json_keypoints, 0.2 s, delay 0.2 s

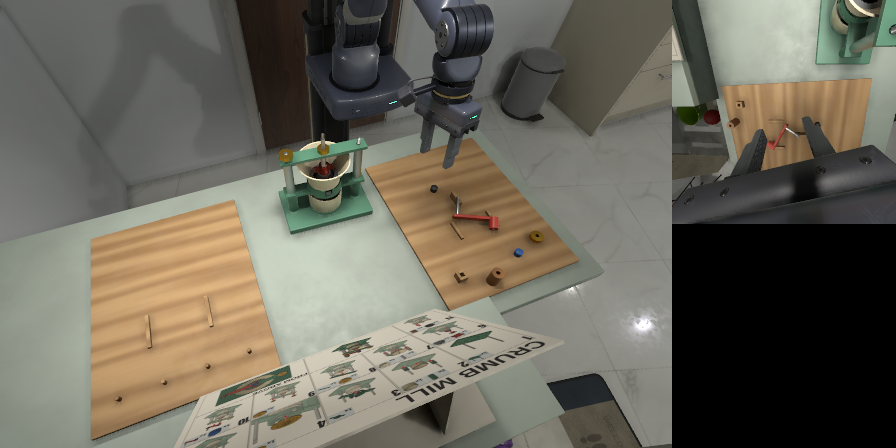R 621 -77 1072, 14 -3 -99, -97 -22 -13, 51. Base. Camera 1036 -458 1582, -53 22 -82, 37 93 0
{"arm": {"points": [604.6, -73.5, 1190.5, 655.4, -69.4, 1076.2, 586.8, -85.2, 1067.1]}, "base": [0.0, 0.0, 0.000]}

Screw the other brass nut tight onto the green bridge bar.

{"arm": {"points": [620.4, -37.0, 1175.8, 669.6, -21.3, 1062.0, 609.2, -55.3, 1052.7]}, "base": [0.1, 0.1, 0.000]}
